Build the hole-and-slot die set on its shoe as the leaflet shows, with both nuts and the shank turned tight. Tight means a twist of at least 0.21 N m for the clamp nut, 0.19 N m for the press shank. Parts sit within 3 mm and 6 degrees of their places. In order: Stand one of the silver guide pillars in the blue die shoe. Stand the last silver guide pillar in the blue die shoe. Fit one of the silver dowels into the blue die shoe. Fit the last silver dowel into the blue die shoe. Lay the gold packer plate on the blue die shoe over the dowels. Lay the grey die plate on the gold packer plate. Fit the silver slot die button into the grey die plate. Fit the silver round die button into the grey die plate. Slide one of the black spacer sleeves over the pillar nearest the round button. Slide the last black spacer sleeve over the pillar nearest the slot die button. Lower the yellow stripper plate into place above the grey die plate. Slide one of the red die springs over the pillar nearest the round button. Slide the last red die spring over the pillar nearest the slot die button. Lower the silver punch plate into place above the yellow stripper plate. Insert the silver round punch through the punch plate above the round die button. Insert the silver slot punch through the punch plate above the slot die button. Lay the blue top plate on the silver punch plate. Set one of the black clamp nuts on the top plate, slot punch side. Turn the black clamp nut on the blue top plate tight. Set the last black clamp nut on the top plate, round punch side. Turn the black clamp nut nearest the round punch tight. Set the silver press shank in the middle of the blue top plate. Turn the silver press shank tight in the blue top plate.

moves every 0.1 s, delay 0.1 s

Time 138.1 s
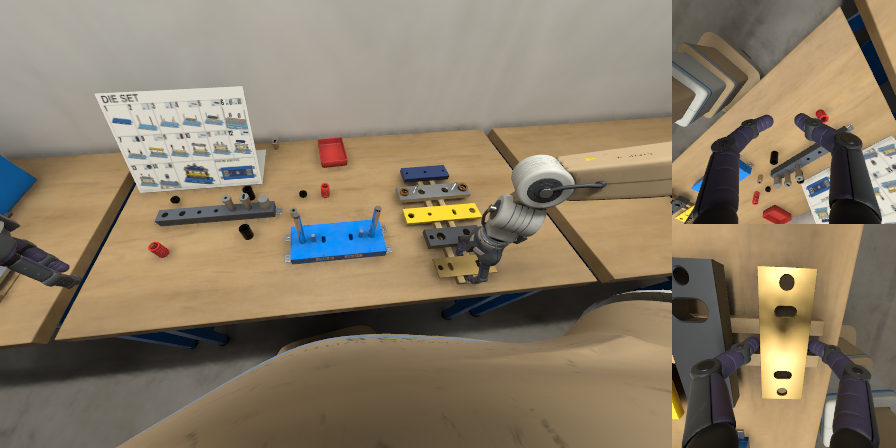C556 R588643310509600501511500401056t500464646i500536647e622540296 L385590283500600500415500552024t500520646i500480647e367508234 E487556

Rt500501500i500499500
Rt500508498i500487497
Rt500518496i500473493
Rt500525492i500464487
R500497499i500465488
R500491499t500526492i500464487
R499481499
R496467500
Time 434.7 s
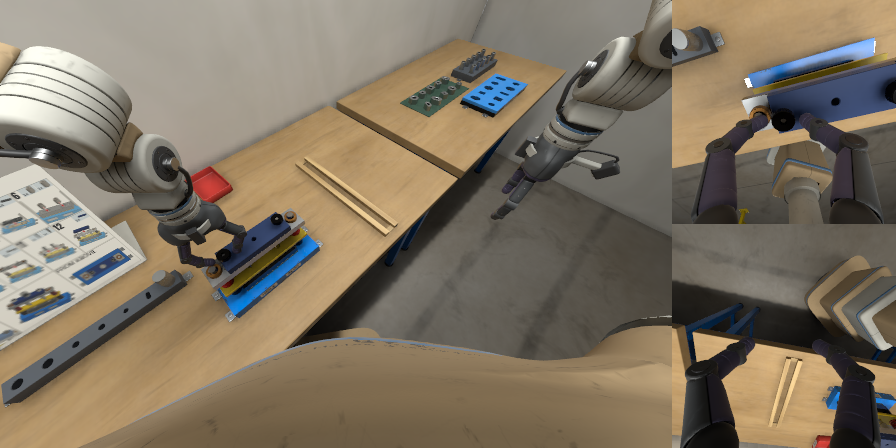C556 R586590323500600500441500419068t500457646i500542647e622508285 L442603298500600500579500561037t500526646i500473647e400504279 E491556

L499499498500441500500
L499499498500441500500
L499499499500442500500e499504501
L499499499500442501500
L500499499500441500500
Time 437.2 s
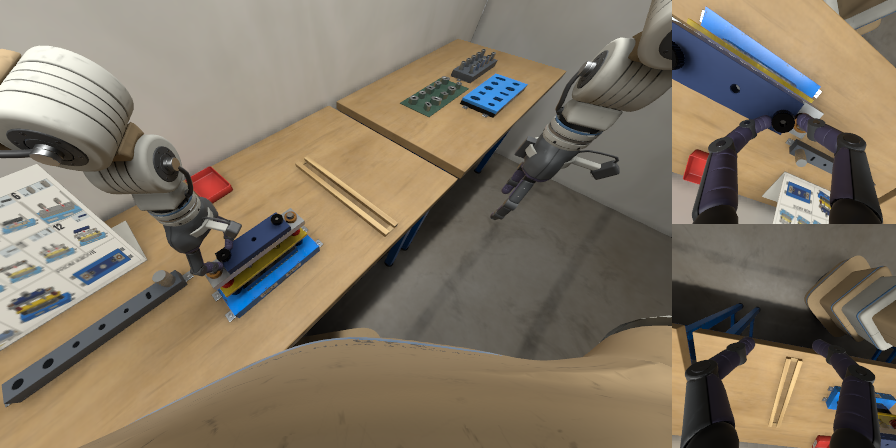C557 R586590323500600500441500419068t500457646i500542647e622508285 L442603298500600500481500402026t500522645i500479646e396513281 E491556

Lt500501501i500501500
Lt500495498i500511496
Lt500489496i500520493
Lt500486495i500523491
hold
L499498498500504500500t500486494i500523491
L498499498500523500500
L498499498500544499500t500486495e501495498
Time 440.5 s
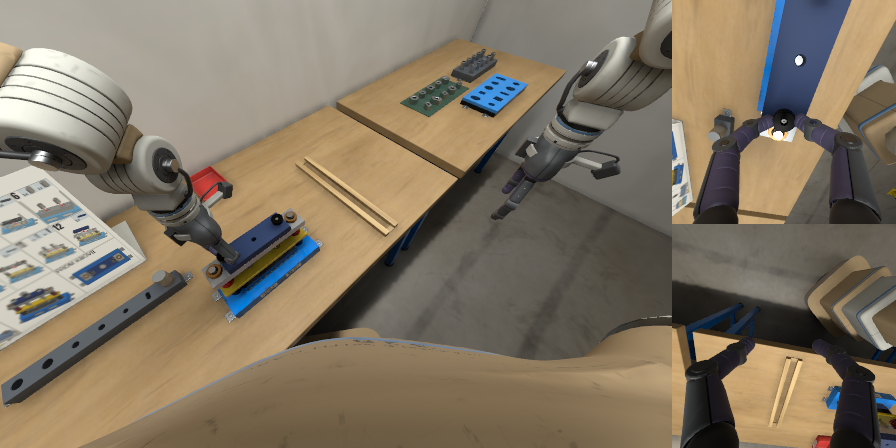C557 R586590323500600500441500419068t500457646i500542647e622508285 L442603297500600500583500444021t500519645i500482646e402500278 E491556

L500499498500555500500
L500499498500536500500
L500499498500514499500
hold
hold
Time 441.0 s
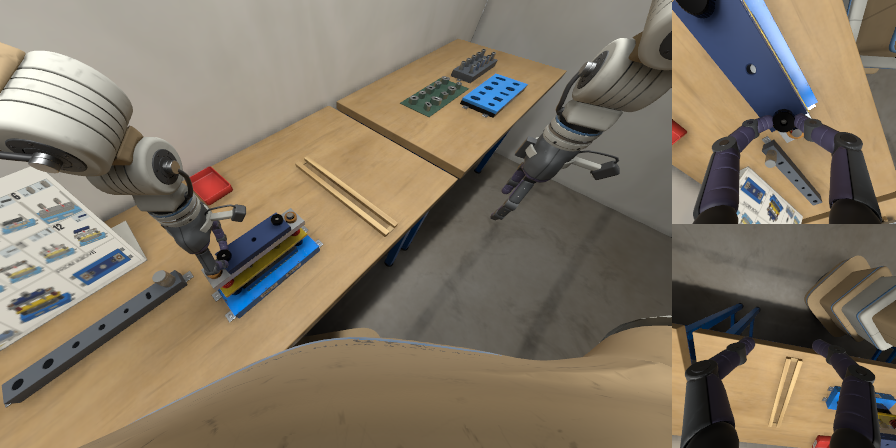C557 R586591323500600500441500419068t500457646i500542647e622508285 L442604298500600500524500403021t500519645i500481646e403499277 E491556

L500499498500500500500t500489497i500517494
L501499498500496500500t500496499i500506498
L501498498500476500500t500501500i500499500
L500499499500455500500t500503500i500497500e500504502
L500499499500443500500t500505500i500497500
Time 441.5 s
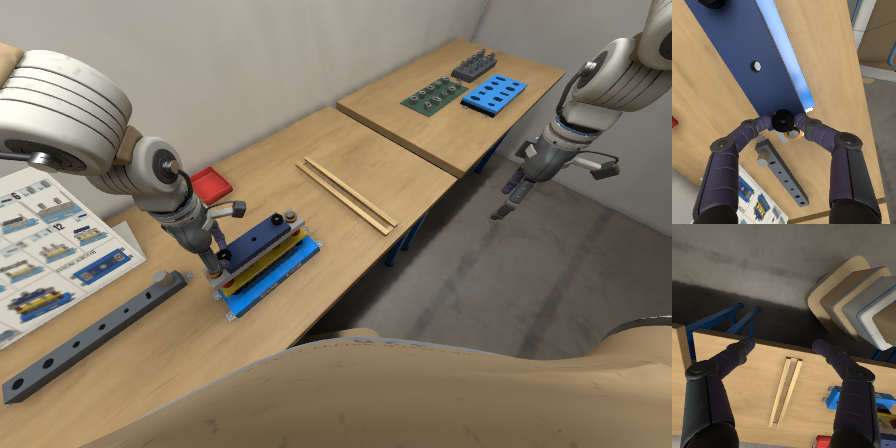C557 R586590323500600500441500419068t500457646i500542647e622508285 L442603298500600500544500410025t500520645i500478646e403499278 E491556

L499499499500441500500
L499499499500441499500t500501500e497505501
L499499499500442500500
L499499498500441500500t500501500i500498500
L499499498500442500500t500502500
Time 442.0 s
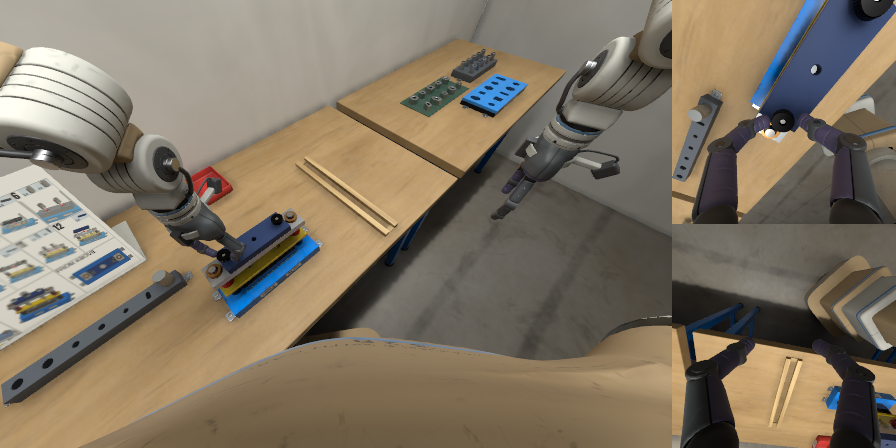C556 R586590323500600500441500419068t500457646i500542647e622508285 L442603298500600500600500493031t500524645i500476646e402501278 E491556

L499499499500442500500t500503501i500498500
L499499499500441500500e499504502
L499499499500441500500
L499499498500441500500
L500499499500442500500
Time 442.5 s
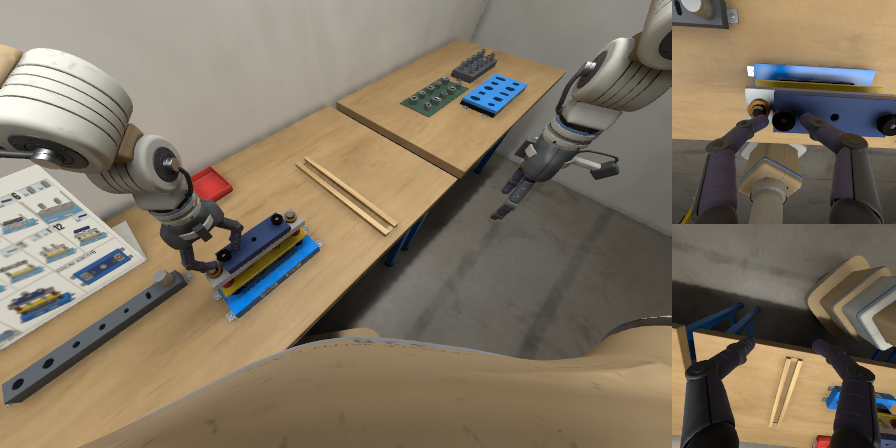C556 R586591323500600500441500419068t500457646i500542647e622508285 L442603298500600500556500583036t500527646i500474646e400504279 E491556

L500499499500442501500e500504502
L499499499500441501500
L499498498500441500500
L499498498500442500500e498504501
L499499498500442500500
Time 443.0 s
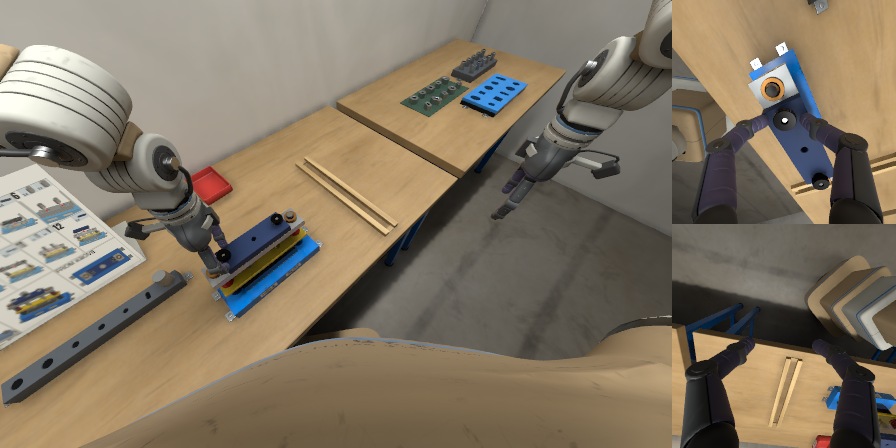C557 R586590323500600500441500419068t500457646i500542647e622508285 L442603298500600500456500590036t500527646i500474646e398507279 E491556

L500499499500442500500
L499499499500441500500
L499499499500443500500e499503501
L499499498500441500500
L499499498500441500500
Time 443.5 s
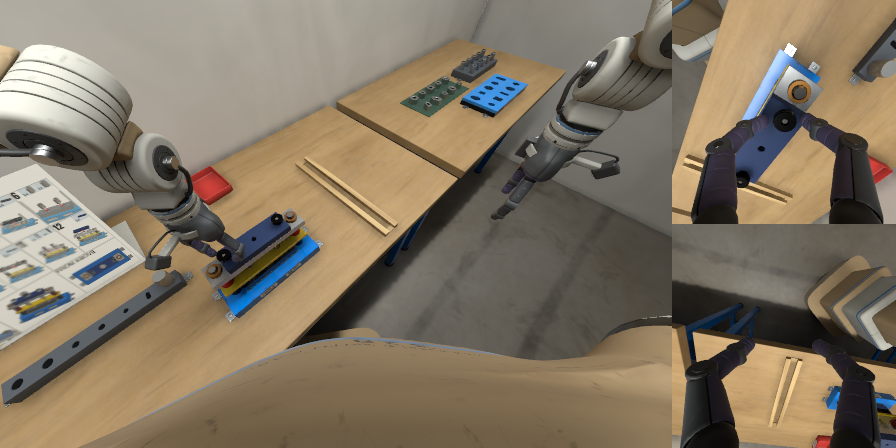C557 R586590323500600500441500419068t500457646i500542647e622508285 L442603298500600500400500508036t500527646i500474646e397509280 E491556

L499499499500442500500
L500499499500442500500e498503501
L499499499500442500500
L499499499500442500500
L499499499501445500500
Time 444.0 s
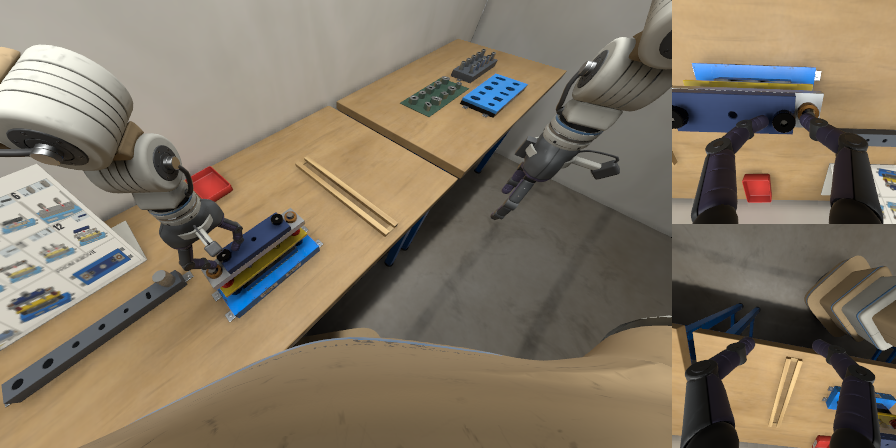C556 R586590323500600500441500419068t500457646i500542647e622508285 L442603298500600500442500418036t500527646i500474646e396511280 E491556

L499499499501464500500
L500499498500486500500
hold
L499499499500500500500
L499499499t500495500i500506500
Li500510500
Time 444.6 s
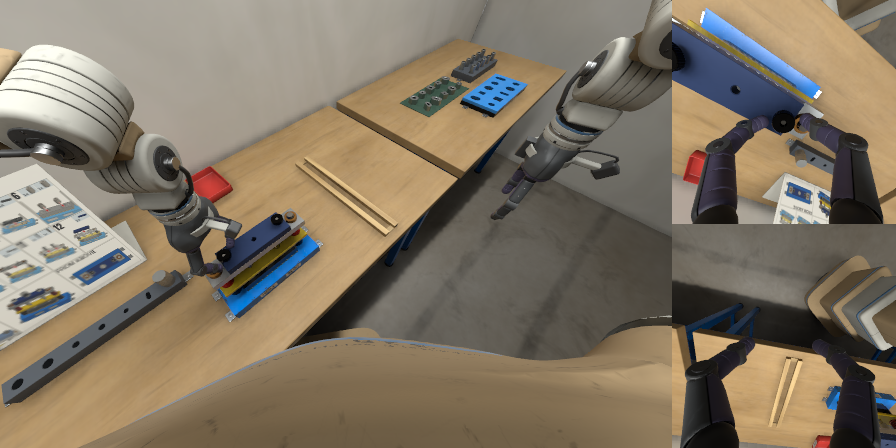C557 R586590323500600500441500419068t500457646i500542647e622508285 L442603298500600500481500402036t500527646i500474646e396513281 E491556

L499499498t500495500i500505500
Lt500495500
Lt500497500i500501500
Lt500495498i500509497
Lt500492497i500516495
Lt500489495i500520492
hold
Lt500488495i500520492
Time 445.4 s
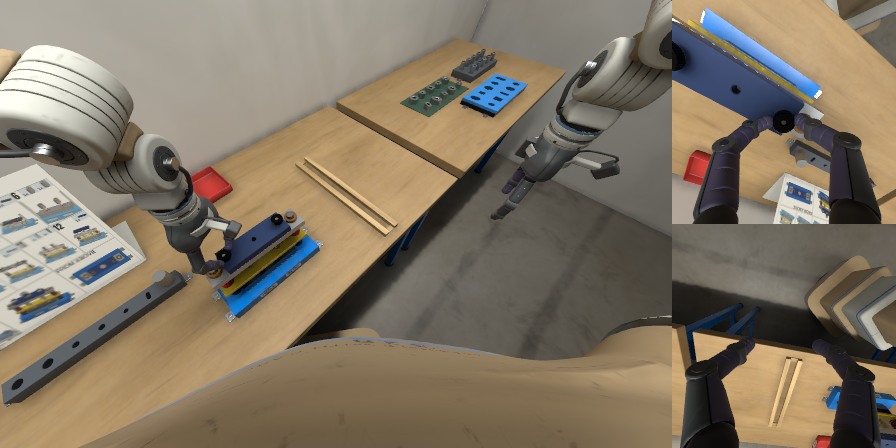C557 R586590323500600500441500419068t500457646i500542647e622508285 L442603298500600500481500402022t500520646i500481646e396513281 E491556

L499498498500504500500
L499498498500523500500i500520492e501495499
L499499498500544500500t500487495i500521492
L499498498500556500500t500486495i500522491
L499498499500558500500t500485494i500524490
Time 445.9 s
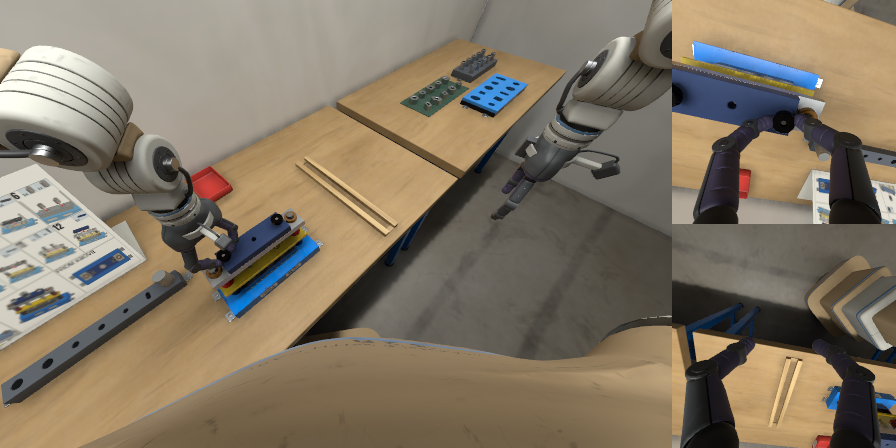C557 R586590323500600500441500419068t500457646i500542647e622508285 L442603297500600500434500425022t500519645i500481646e396512280 E491556

L499499499500557500500i500525490e502494499
L499499499500558500500t500484494
L499498499500559500500i500524490
L500498499500559500500
L500499499500558500500e503494500
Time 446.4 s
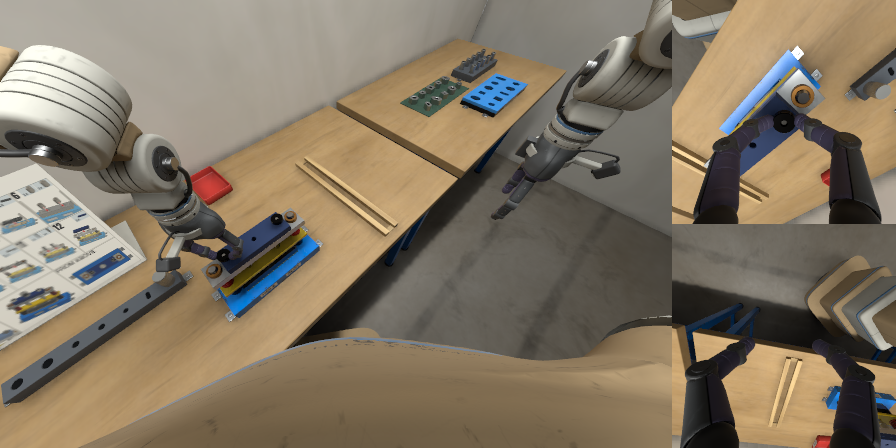C556 R586590323500600500441500419068t500457646i500542647e622508285 L442603297500600500400500507021t500520646i500482646e397510280 E491556

L500499499500559500500
L500499498500559500500
L500499498500559500500
L500498498500559500500e503494499
L500498498500559500500
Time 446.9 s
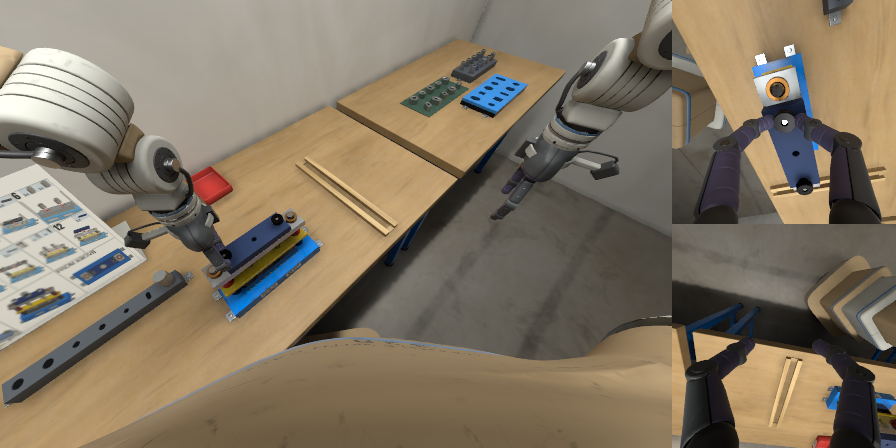C557 R586590323500600500441500419068t500457646i500542647e622508285 L442603297500600500457500590021t500520646i500482646e398508280 E491556

L500499498500558500500
L500499498500557500500e503495499
L500499498500557499500
L500499498500558500500
L500498498500560500500e504495499
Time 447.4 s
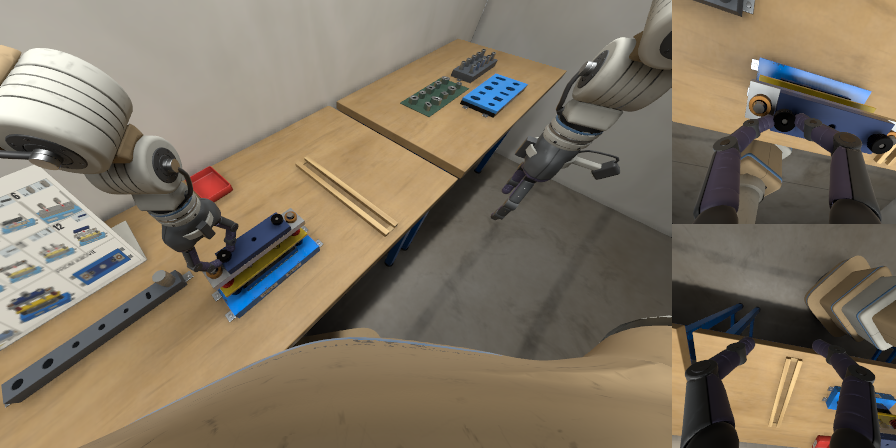C557 R586590323500600500441500419068t500457646i500542647e622508285 L442603297500600500564500577021t500520646i500482646e400504279 E491556

L500498498500559500500
L500499498500559500500
L500499498500559500500e504495500
L500499498500558500500
L500499498500559500500
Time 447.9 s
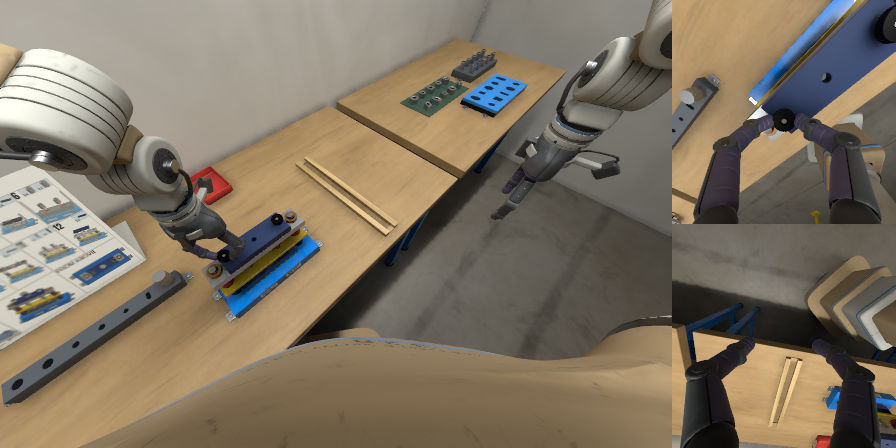C557 R586590323500600500441500419068t500457646i500542647e622509285 L442603297500600500600501493021t500519646i500482646e401502278 E491556

L500499498500558500500
L500499498500558500500e504496499
L500499498499559500500
L500499498499554500500
L500499498500535499500
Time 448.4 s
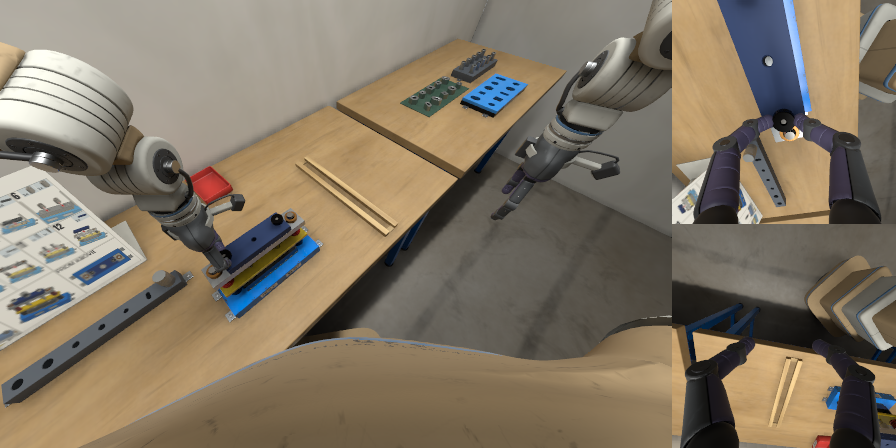C557 R586590323500600500441500419068t500457646i500542647e622508285 L442603297499600500544500410021t500519646i500481646e403500278 E491556

L500499498500514499500
hold
hold
Lt500489496i500519493
L499499499500496500500t500496499i500507498e503498500
L499499499500477500500t500501500i500499500
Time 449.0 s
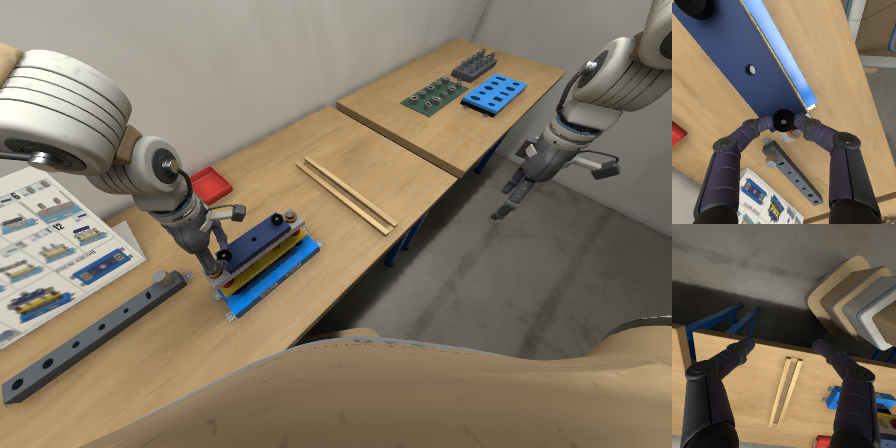C557 R586590323500600500441500419068t500457646i500542647e622508285 L442603298500600500524500403021t500519646i500481647e403499278 E491556

L500499499500455500500t500503500i500497500
L499499499500443500500t500505500i500496500
L499499499500442500500t500507500i500494500
L499499499500442500500t500504500e497505502
L499499498500442500500i500497500
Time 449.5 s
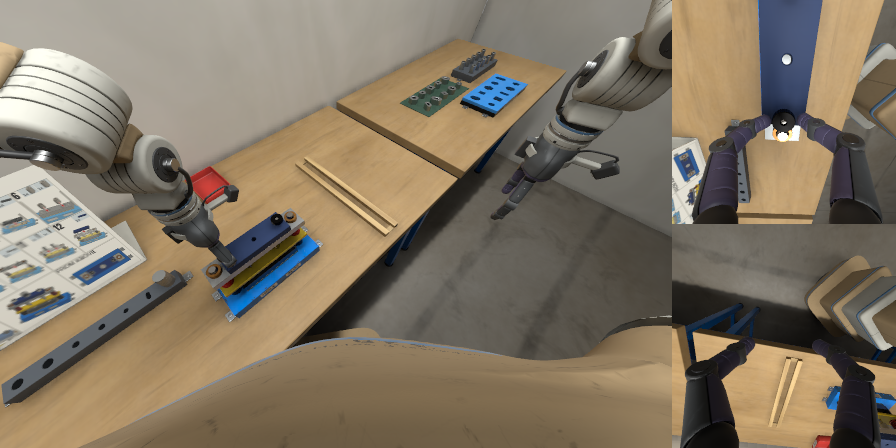C557 R586590323500600500441500419068t500457646i500542647e622508285 L442603298500600500583500444032t500525646i500476647e402501278 E491556

L499499498500443500500
L499499498500442500500i500501500e499506502
L499499499501441500500
L499499499501442500500
L499499499500442500500e499505502
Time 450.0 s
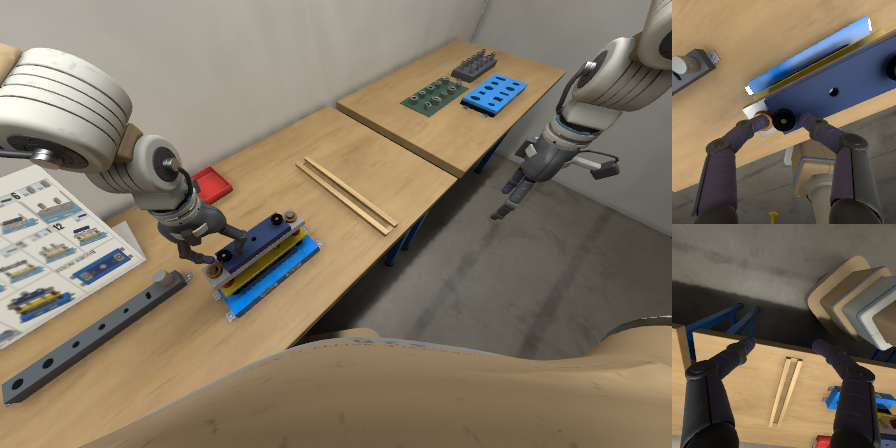C557 R586590323500600500441500419068t500457646i500542647e622508285 L442603298500600500590500543036t500527646i500474647e400503279 E491556

L499499499500443500500
L500499499500443500500
L500499498500441500500
L499499498500441500500e499503501
L499499499500442500500
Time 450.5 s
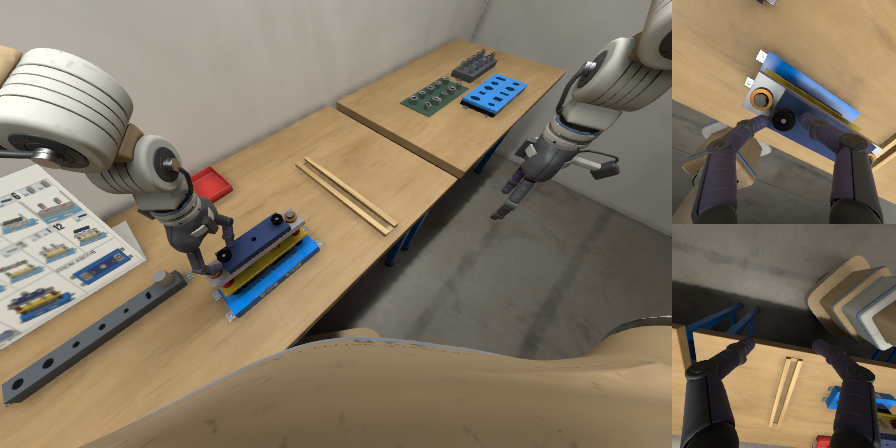C556 R586590323500600500441500419068t500457646i500542647e622508285 L442603298500600500509500600036t500527646i500474647e399506279 E491556

L499499499500443500500
L499499499500442500500
L499499498500441500500
L499499498500442500500e499504501
L500499499500441500500
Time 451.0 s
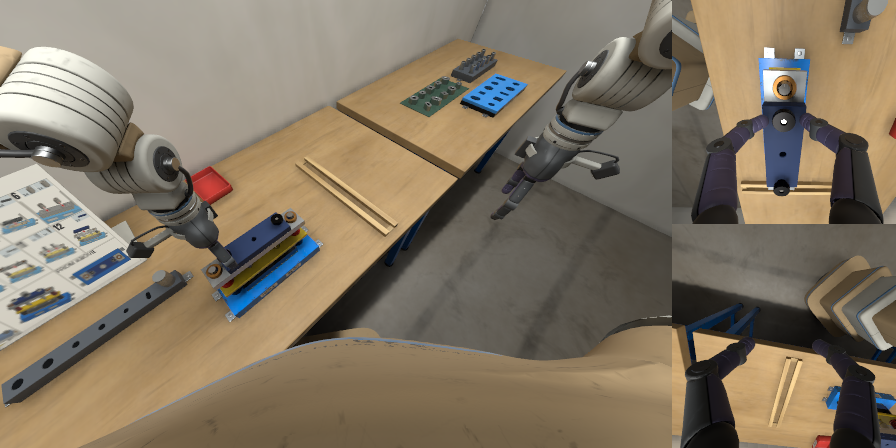C557 R586590323500600500441500419068t500457646i500542647e622508285 L442603298500600500419500559036t500527646i500474647e397509280 E491556

L500499499500442500500
L499499499500442500500e497504501
L499499499500442500500
L499499499500441500500
L499499498501445500500
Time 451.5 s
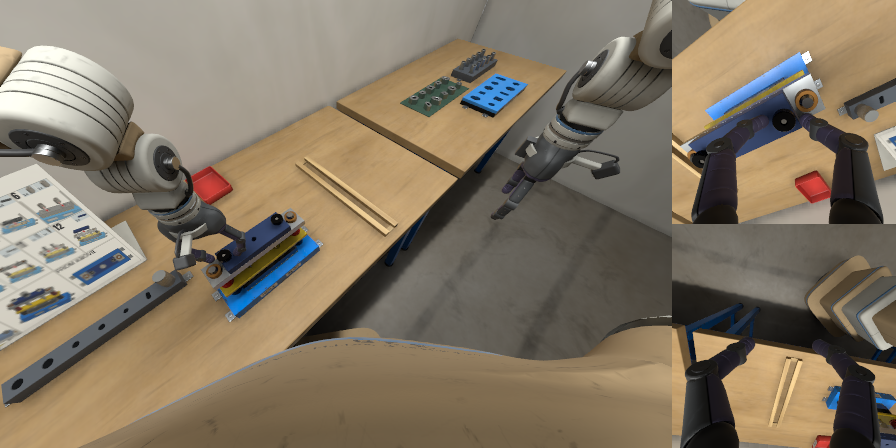C556 R586590323500600500441500419068t500457646i500542647e622508285 L442603298500600500408500460036t500527646i500474647e397511280 E491556

L499499498501465500500
hold
L500499499
hold
Lt500494500i500506500
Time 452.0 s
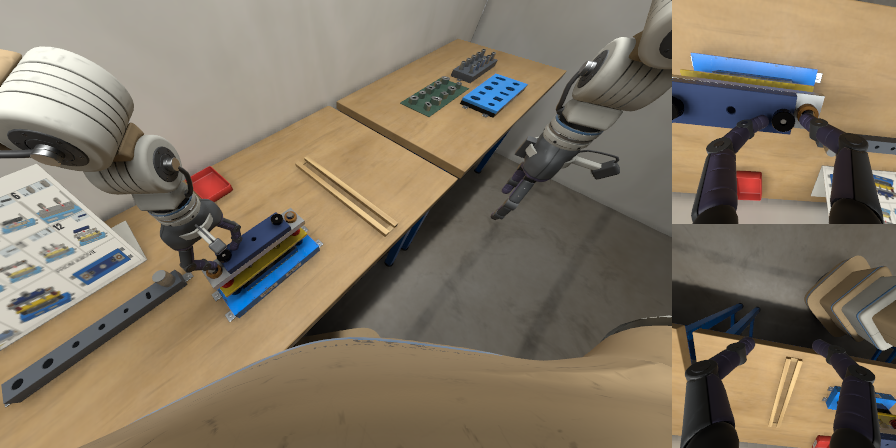C556 R586590323500600500441500419068t500457646i500542647e622508285 L442603298500600500441500419036t500527646i500474647e396513281 E491556

L499499498t500490500
Lt500495500i500506500
L499499498t500501500i500506500
Lt500495498i500510497
Lt500487496i500518493
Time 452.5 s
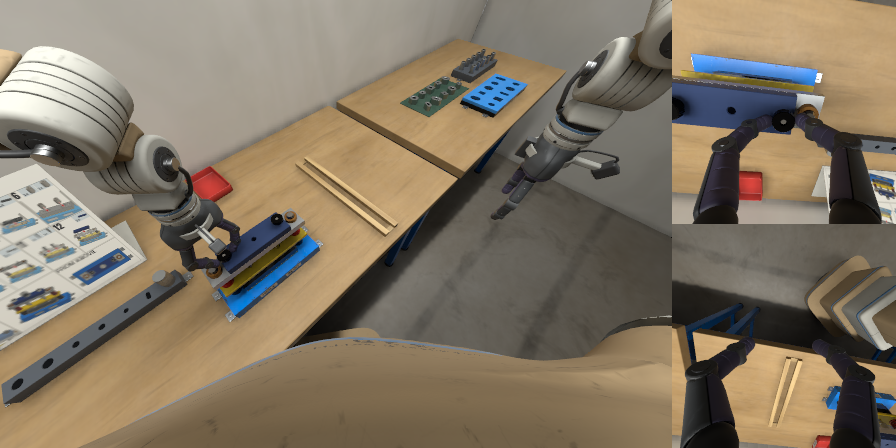C556 R586590323500600500441500419068t500457646i500542647e622508285 L442603298500600500441500419026t500522646i500479648e396513281 E491556

Lt500482493i500525488
Li500524489
L499499498500503500500t500483493i500525489e502497500
L499499499500522500500e500494499
L499499499500543500500t500486495i500521491
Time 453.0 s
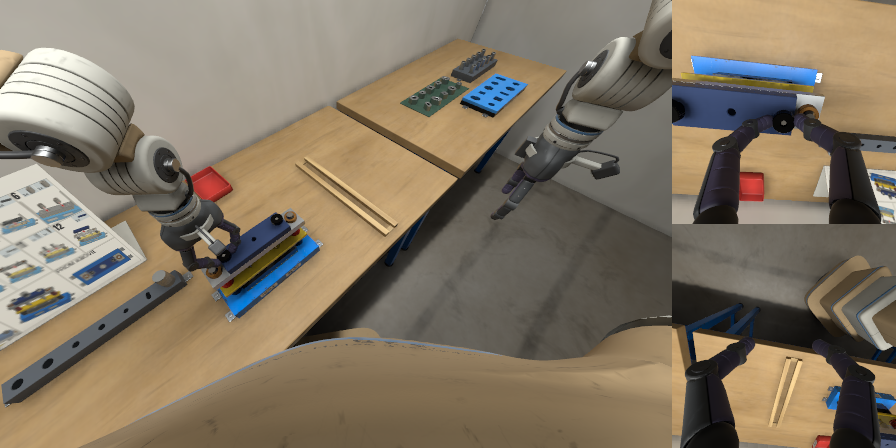C557 R586590323500600500441500419068t500457646i500542647e622508285 L442603297500600500437500422022t500519646i500481647e396512281 E491556

L499499499500553500500t500488496i500519493
L499499499500556500500t500486495i500521491
L499499499500556500500t500484494i500523490e502495499
L499499499500557500500t500483493i500524489
L500499499500557500500
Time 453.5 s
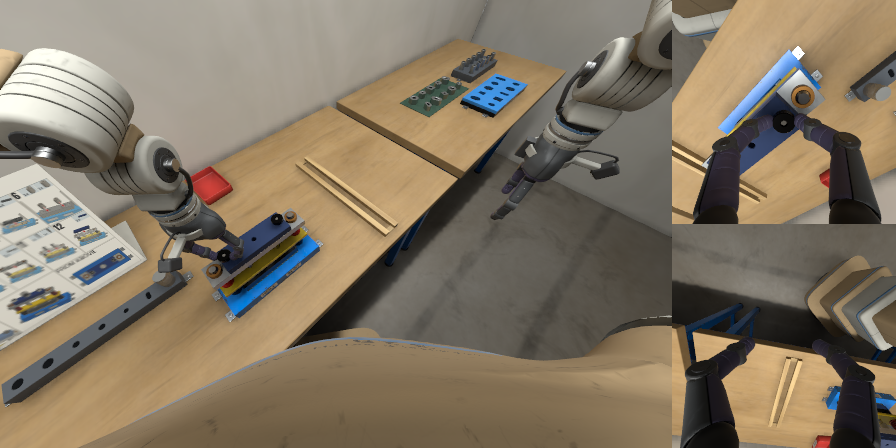C556 R586590323500600500441500419068t500457646i500542647e622508285 L442603297500600500400500507022t500519646i500481647e397510280 E491556

L500499499500556500500
L500499499500556500500e503495500
L500499499500557500500
L500499498500557500500
L500499498500557499500e504496499
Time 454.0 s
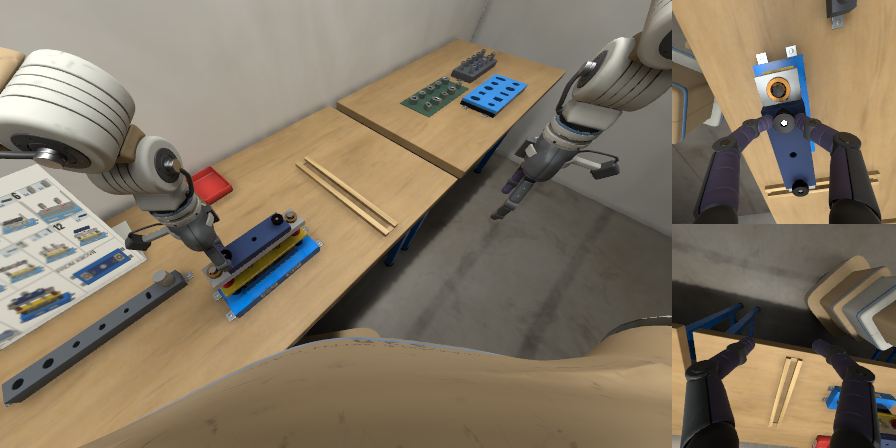C556 R586590323500600500441500419068t500457646i500542647e622508285 L442604298499600500452500588022t500519646i500481646e398508280 E491556

L500499498500557499500
L500499498500557500500
L500499498500557500500
L500499498500552500500e503494499
L500499498500535500500
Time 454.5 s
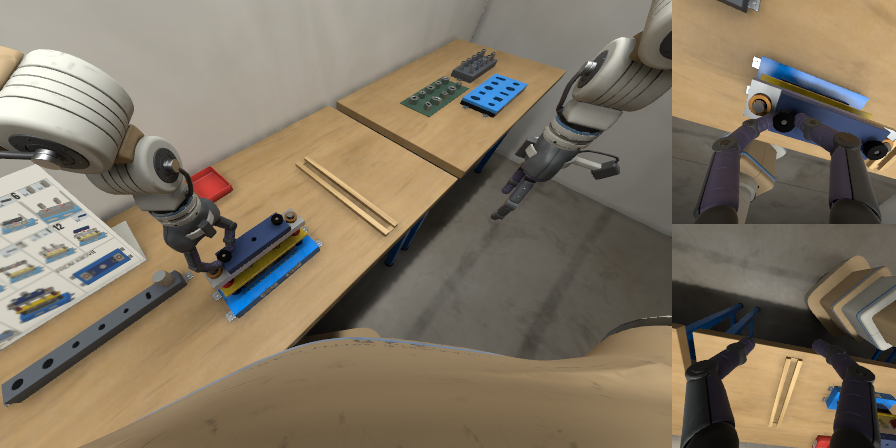C557 R586590323500600500441500419068t500457646i500542647e622508285 L442604298500600500548500588022t500519646i500481646e399506279 E491556

hold
hold
hold
hold
hold
L499499498500523500500t500475488i500535482
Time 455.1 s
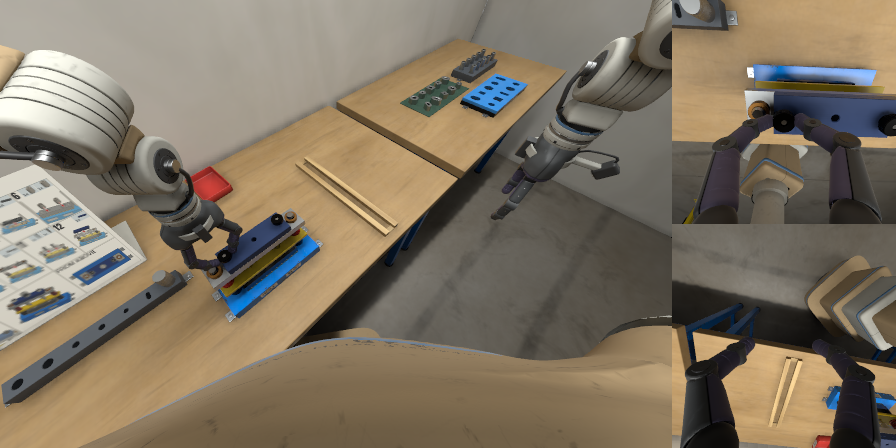C557 R586590323500600500441500419068t500457646i500542647e622508285 L442604298500600500565500576022t500519646i500481646e400504279 E491556

L500499499500543500500t500468483i500543474
L500499499500535500500t500468482i500544472
hold
Lt500469483
hold
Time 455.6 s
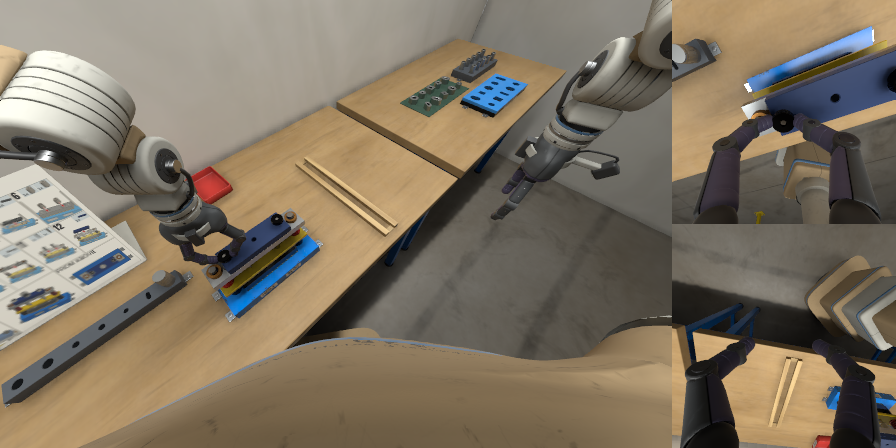C557 R586590323500600500441500419068t500457646i500542647e622508285 L442604298500600500590500543020t500518645i500481646e400504279 E491556

L499498498500504500500
L499498499500523500500
L500498499500541500500
L500498499500532500500e503497500
L500498499500513499500
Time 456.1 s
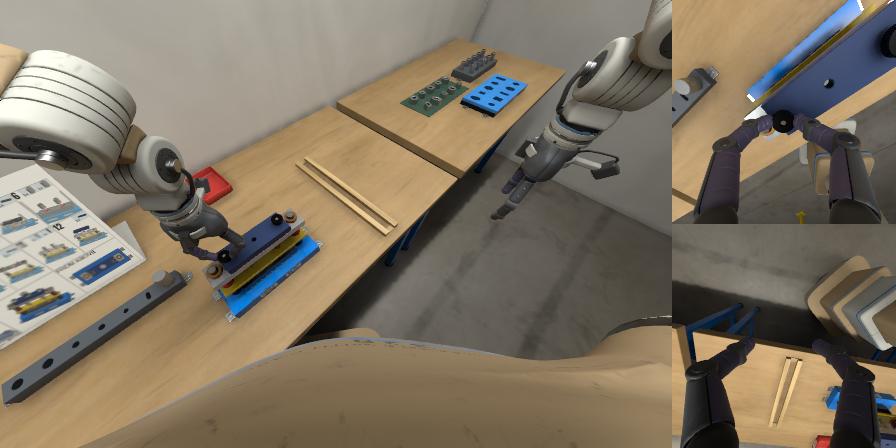C557 R586590323500600500441500419068t500457646i500542647e622508285 L442604298499600500600501508020t500518645i500481646e401503279 E491556

L499499497500503499500
hold
L499498496500500500500
Lt500476489i500535482
Lt500492497i500513496
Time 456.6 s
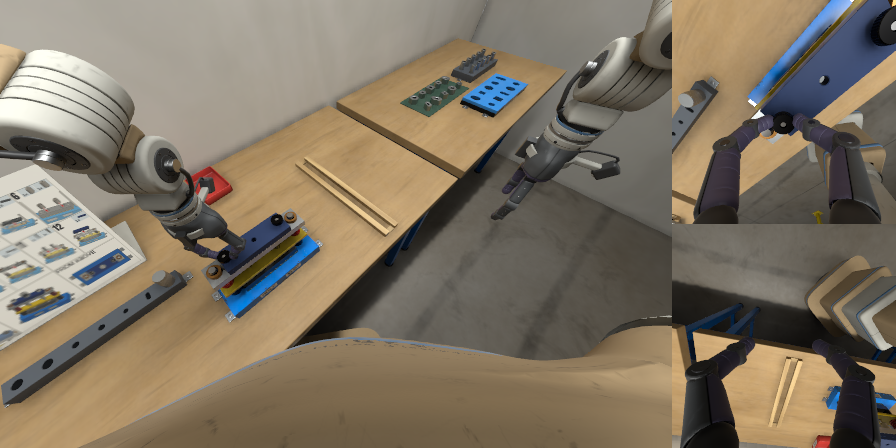C557 R586590323500600500441500419068t500457646i500542647e622508285 L442604298500600500600500502020t500518645i500481646e401503278 E491556

Lt500501500i500499500
L499499497t500503500i500497500
Lt500504500i500496500
Lt500506500i500494500
hold
Li500497500
